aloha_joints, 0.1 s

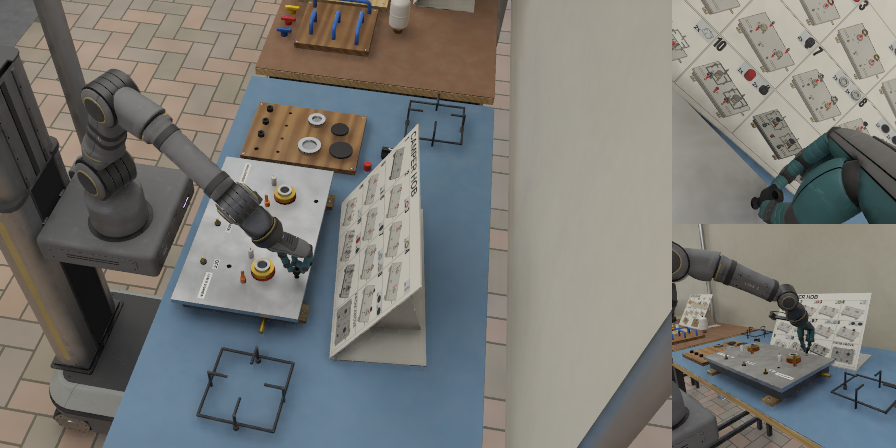R joints 27 13 2 102 27 33 -44, 517 -152 73, 0 0 -100, 100 0 0, 4, tips 13 28 104, 14 51 105, 6 37 53. Torso joints 461. Base. Camera 713 -1008 1229, -9 65 -76, 98 17 3
[0.476, 0.230, 0.039, 1.784, 0.473, 0.580, -0.766, 0.05, 0.013, 0.028, 0.104, 0.014, 0.051, 0.105, 0.006, 0.037, 0.053, 0.461, 0.000, 0.000, 0.000]

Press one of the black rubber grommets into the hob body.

[0.494, 0.220, 0.054, 1.810, 0.519, 0.550, -0.814, 0.00, 0.014, 0.035, 0.102, 0.015, 0.043, 0.102, 0.005, 0.037, 0.053, 0.461, 0.000, 0.000, 0.000]
